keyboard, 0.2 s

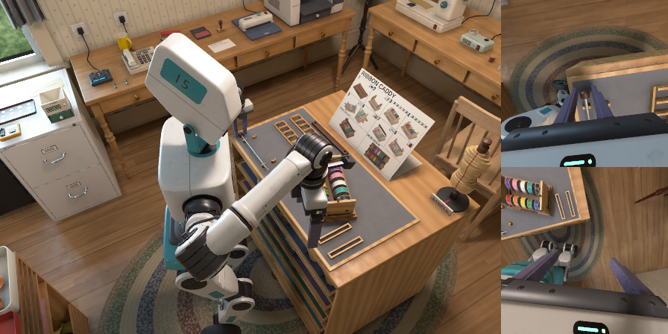R 98 796 515, 0 100 0, 11 0 -99, 128. L -115 1176 1258, 0 100 0, 89 0 47, 34. Base. Camera 1212, -4 75 66, 100 6 0

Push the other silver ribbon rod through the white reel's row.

L> f2
